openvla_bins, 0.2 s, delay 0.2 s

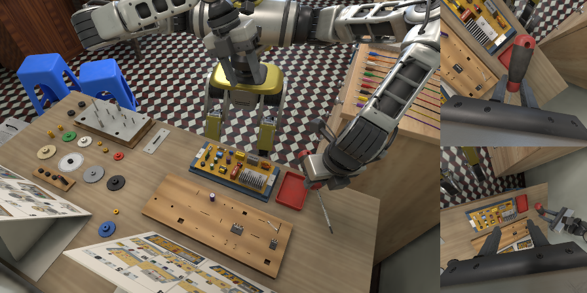R 59 -161 629, 37 76 54, 82 1 -58, 55. L 227 86 629, -6 46 88, 98 -12 13, 27. Base. Camera 673, -2 -64 -77

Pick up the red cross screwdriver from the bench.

127 135 128 122 141 126 128 117 120 126 135 115 116 38 128 128 128
